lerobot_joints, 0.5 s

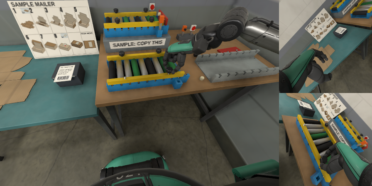R joints 82 79 -66 127 83 -61 14, 461 -211 952, 0 0 -100, 82 57 0, 13, tips 17 28 124, 16 66 125, 7 45 62, -10 43 56, -22 42 51. L joints 142 123 -86 108 97 -100 -23, 273 559 1063, 1 0 -100, -98 19 -1, 46, tips 15 -16 124, 24 -78 126, 7 -77 125, -10 -40 66, -22 -39 59. Torso joints 205. Base. Head -10 45. Camera 152 -14 1243, 57 -12 -82, -17 -98 3
{"right_j1.pos": 82.2, "right_j2.pos": 78.9, "right_j3.pos": -66.3, "right_j4.pos": 126.7, "right_j5.pos": 83.1, "right_j6.pos": -61.0, "right_j7.pos": 13.8, "right_grip.pos": 13, "right_thumb_x.pos": 16.8, "right_thumb_y.pos": 27.8, "right_thumb_z.pos": 124.2, "right_index_x.pos": 15.5, "right_index_y.pos": 66.0, "right_index_z.pos": 125.4, "right_middle_x.pos": 6.7, "right_middle_y.pos": 44.6, "right_middle_z.pos": 62.5, "right_ring_x.pos": -9.9, "right_ring_y.pos": 43.1, "right_ring_z.pos": 55.7, "right_little_x.pos": -22.1, "right_little_y.pos": 42.2, "right_little_z.pos": 50.8, "left_j1.pos": 141.5, "left_j2.pos": 122.7, "left_j3.pos": -85.6, "left_j4.pos": 107.9, "left_j5.pos": 96.9, "left_j6.pos": -100.4, "left_j7.pos": -22.6, "left_grip.pos": 48, "left_thumb_x.pos": 15.2, "left_thumb_y.pos": -16.3, "left_thumb_z.pos": 124.3, "left_index_x.pos": 24.4, "left_index_y.pos": -77.7, "left_index_z.pos": 125.8, "left_middle_x.pos": 6.5, "left_middle_y.pos": -77.0, "left_middle_z.pos": 125.1, "left_ring_x.pos": -9.7, "left_ring_y.pos": -40.0, "left_ring_z.pos": 66.0, "left_little_x.pos": -21.6, "left_little_y.pos": -38.7, "left_little_z.pos": 59.3, "t1.pos": 205.4, "forward.pos": 0.0, "left.pos": 0.0, "turn_left.pos": 0.0, "pan.pos": -10.0, "tilt.pos": 44.9}

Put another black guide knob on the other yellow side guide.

{"right_j1.pos": 82.3, "right_j2.pos": 79.1, "right_j3.pos": -66.0, "right_j4.pos": 126.4, "right_j5.pos": 83.7, "right_j6.pos": -61.2, "right_j7.pos": 13.3, "right_grip.pos": 0, "right_thumb_x.pos": 16.8, "right_thumb_y.pos": 44.8, "right_thumb_z.pos": 119.2, "right_index_x.pos": 17.5, "right_index_y.pos": 49.5, "right_index_z.pos": 120.5, "right_middle_x.pos": 6.7, "right_middle_y.pos": 44.6, "right_middle_z.pos": 62.4, "right_ring_x.pos": -9.9, "right_ring_y.pos": 43.2, "right_ring_z.pos": 55.4, "right_little_x.pos": -21.8, "right_little_y.pos": 42.3, "right_little_z.pos": 51.0, "left_j1.pos": 141.5, "left_j2.pos": 122.7, "left_j3.pos": -85.6, "left_j4.pos": 107.9, "left_j5.pos": 96.9, "left_j6.pos": -100.4, "left_j7.pos": -22.6, "left_grip.pos": 48, "left_thumb_x.pos": 15.4, "left_thumb_y.pos": -16.9, "left_thumb_z.pos": 124.3, "left_index_x.pos": 24.4, "left_index_y.pos": -77.8, "left_index_z.pos": 125.8, "left_middle_x.pos": 6.5, "left_middle_y.pos": -76.9, "left_middle_z.pos": 125.1, "left_ring_x.pos": -9.7, "left_ring_y.pos": -40.0, "left_ring_z.pos": 65.9, "left_little_x.pos": -21.3, "left_little_y.pos": -38.8, "left_little_z.pos": 58.6, "t1.pos": 205.4, "forward.pos": 0.0, "left.pos": 0.0, "turn_left.pos": 0.0, "pan.pos": -10.1, "tilt.pos": 44.9}
